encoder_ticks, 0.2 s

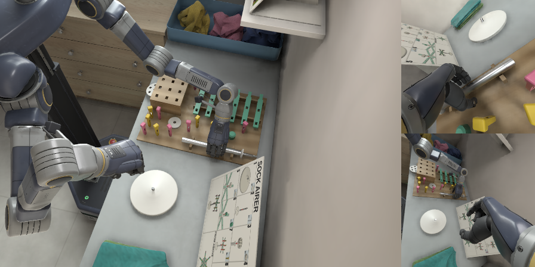R joints 65 74 -32 98 98 -115 -23, 391 -314 1202, 1 0 -100, 57 82 0, 24, tips 15 20 124, 15 74 125, 6 43 74, -10 40 66, -21 39 60. L joints -4 45 -16 42 48 -79 -81, 556 11 820, 0 1 -100, 1 100 1, 48, tips 15 -15 124, 21 -78 125, 4 -78 125, -12 -79 122, -28 -81 109. Torso joints 629. Base. Camera 623 -575 1893, -10 50 -86, 97 25 3
2789,2892,1684,3164,3167,735,1788,24,15,20,124,15,74,125,6,43,74,-10,40,66,-21,39,60,2006,2565,1864,2529,2590,1152,1130,48,15,-15,124,21,-78,125,4,-78,125,-12,-79,122,-28,-81,109,629,0,0,2048

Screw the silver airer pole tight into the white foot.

2789,2892,1684,3164,3167,735,1788,24,15,20,124,16,74,125,6,43,74,-10,40,66,-21,39,59,2006,2563,1865,2524,2590,1157,1125,48,15,-15,124,22,-79,125,4,-78,125,-12,-79,122,-27,-82,109,629,0,0,2048
